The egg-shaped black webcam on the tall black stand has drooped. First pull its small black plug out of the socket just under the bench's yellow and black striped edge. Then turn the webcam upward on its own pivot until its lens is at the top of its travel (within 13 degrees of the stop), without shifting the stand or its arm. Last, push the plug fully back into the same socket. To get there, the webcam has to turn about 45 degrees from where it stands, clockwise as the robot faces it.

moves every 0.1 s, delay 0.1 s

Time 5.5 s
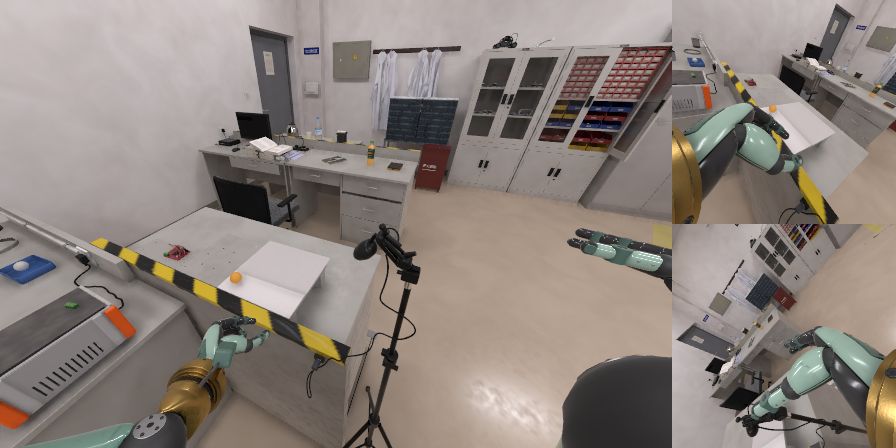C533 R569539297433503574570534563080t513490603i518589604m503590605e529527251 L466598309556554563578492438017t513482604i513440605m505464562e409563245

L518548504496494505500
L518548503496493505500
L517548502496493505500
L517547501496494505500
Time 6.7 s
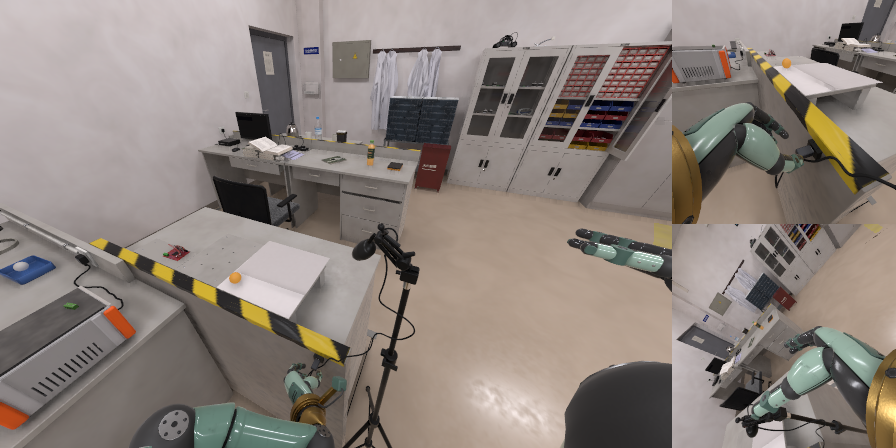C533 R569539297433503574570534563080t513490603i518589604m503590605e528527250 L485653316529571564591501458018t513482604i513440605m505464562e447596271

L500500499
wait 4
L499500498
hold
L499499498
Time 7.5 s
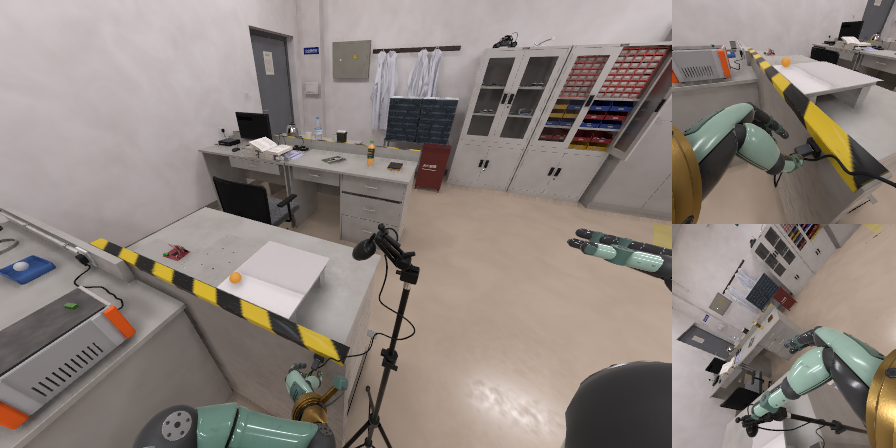C533 R569539297433503574570534563080t513490603i518589604m503590605e528527250 L485653316529571564591500458018t513482604i513440605m505464562e448596271

L499499498
hold
hold
L500503501
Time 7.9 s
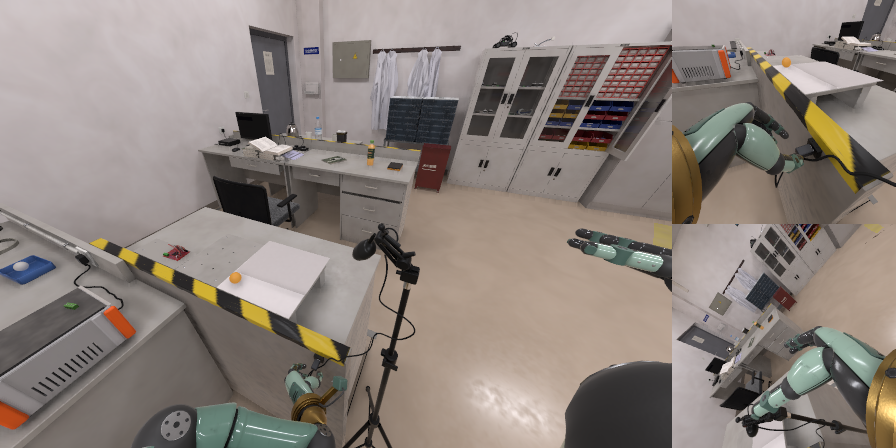C533 R569539297433503574570534563080t513490603i518589604m503590605e528527250 L485653316529571564591500458018t513482604i513440605m505464562e447596271

L500508506
L501511509
L502512509
L502510507
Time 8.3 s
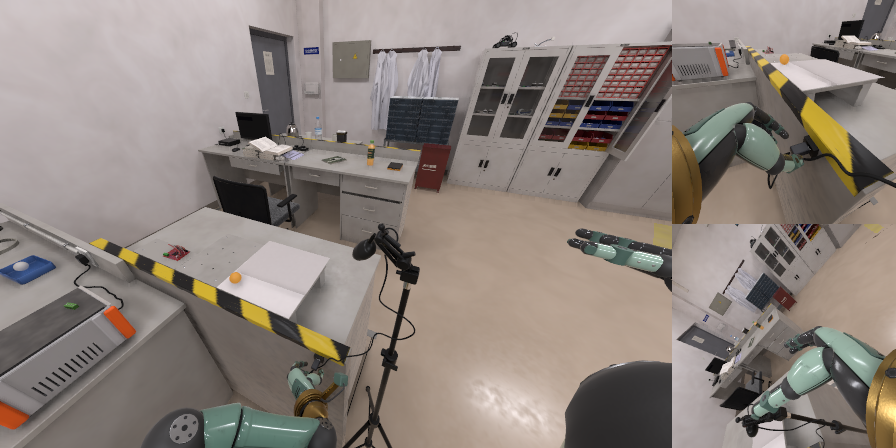C533 R569539297433503574570534563080t513490603i518589604m503590605e528527250 L485657319529571564591500458018t513482604i513440605m505464562e449598270

L501506505
L500503502
hold
hold
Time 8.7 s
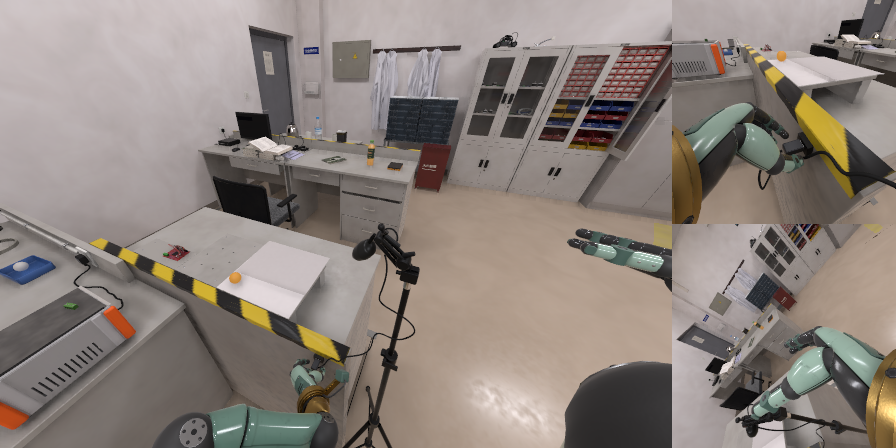C533 R569539297433503574570534563080t513490603i518589604m503590605e528527250 L486659322529571564591500458018t513482604i513440605m505464562e451600270

hold
L500500499
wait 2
Lt500499500
L499500499t500494500i500504500
L499501500
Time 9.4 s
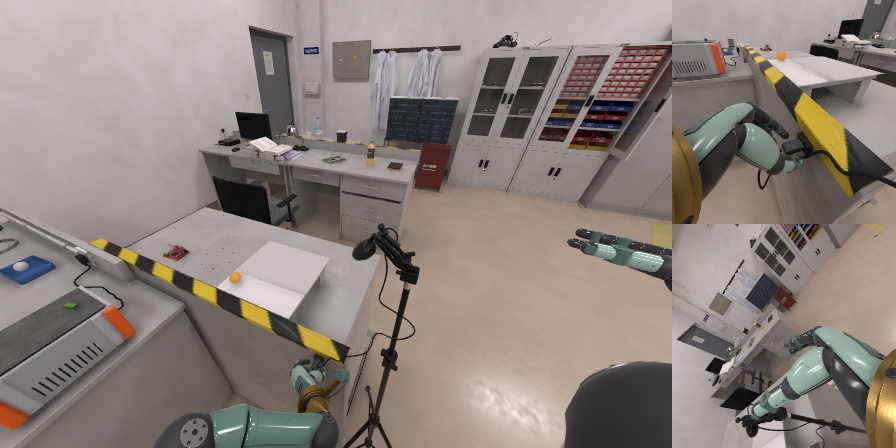C533 R569539297433503574570534563080t513490603i518589604m503590605e528527250 L486659322529571564591500458017t513482604i513440605m505464562e451600270

L500501500i500504500
Lt500496500i500504500
Lt500496500i500504500
Li500504500
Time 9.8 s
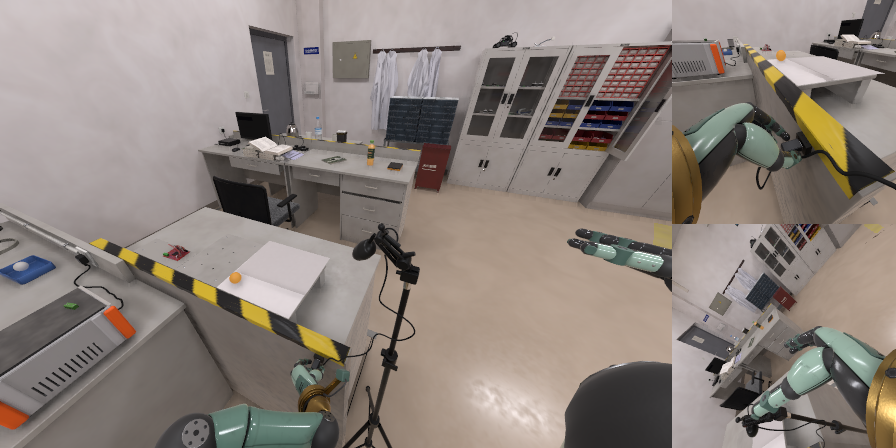C533 R569539297433503574570534563080t513490603i518589604m503590605e528527250 L486660322529571564591500458009t513476604i513444605m505464562e452600270

Lt499501500i500504500
Lt500501500i501504500
Li501505500
Lt500494499i500505499
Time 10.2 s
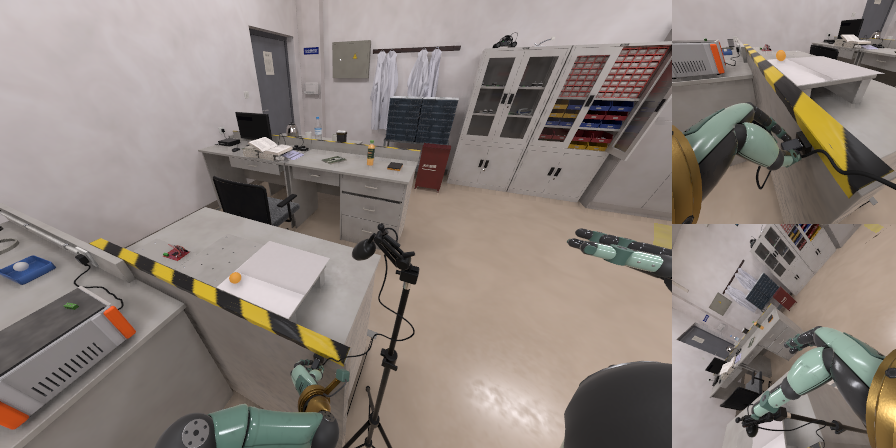C533 R569539297433503574570534563080t513490603i518589604m503590605e528527250 L486660322529571564591500458007t513476605i513448605m505464562e452600270

L499499498t501484495i502513495m500500498
L499499497t502475491i504521490m500500497
L498500496t502474489i504522489
L497500495t502475490m500500497
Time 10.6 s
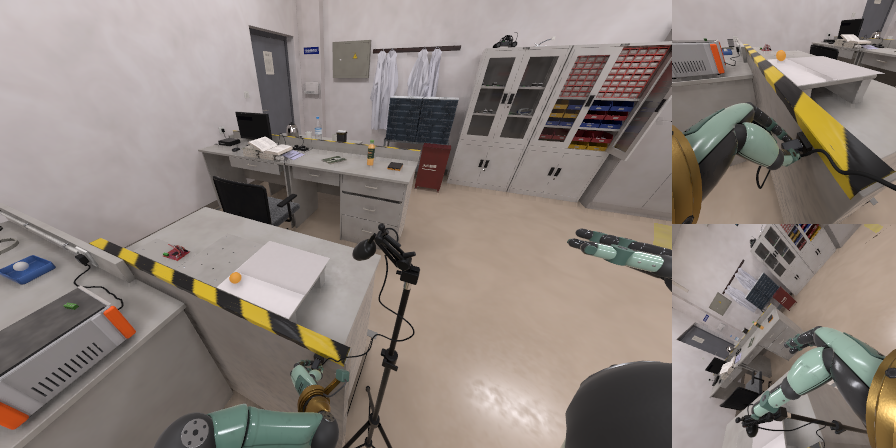C533 R569539297433503574570535563080t513490603i518589604m503590605e528526249 L486660322529571564591500458003t513473604i513451605m505464560e451600269

L497499494
L496499493m500500497
L496499493i503522489
hold
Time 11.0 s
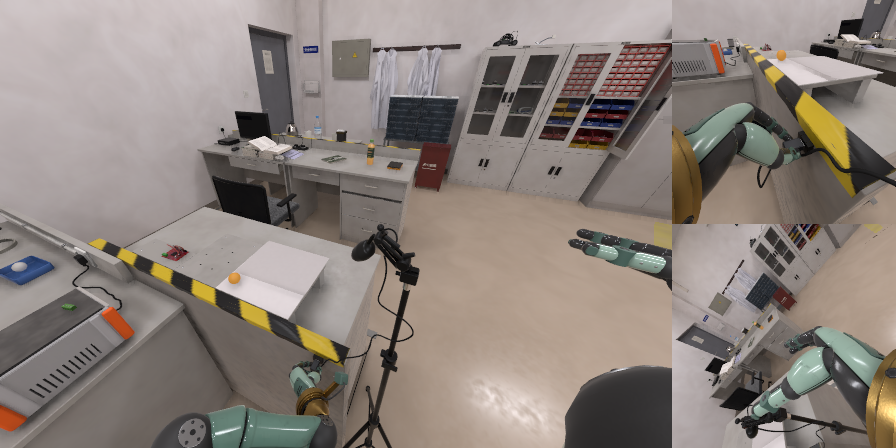C533 R568539296433503574570535563080t513490603i518589604m503590605e527526248 L485660320530571564591500458003t514473605i515450605m505464558e450600268

L496498493m500500497
L496499492
L496499492
L496499493
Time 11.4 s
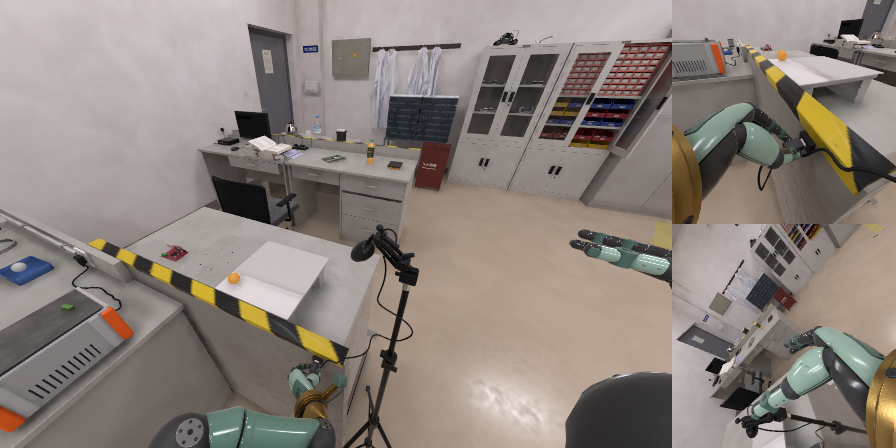C534 R568539295433503574570534563080t513490603i518589604m503590605e526527247 L485660319530571564591500458003t514473605i513451605m505463554e449600268

L497499496m500499499
L499500498
hold
R501501501 L501500500
